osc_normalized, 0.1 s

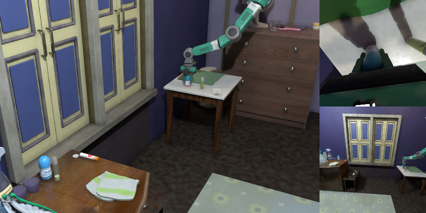R 249 -445 536, 0 0 -100, 0 100 0, 40. Base. Camera 2590 516 1470, -81 -42 -41, -46 89 0

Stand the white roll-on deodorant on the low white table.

[-0.005, -0.001, -0.007, 0.004, 0.001, 0.000, -0.01, 0.000, 0.000, 0.000]
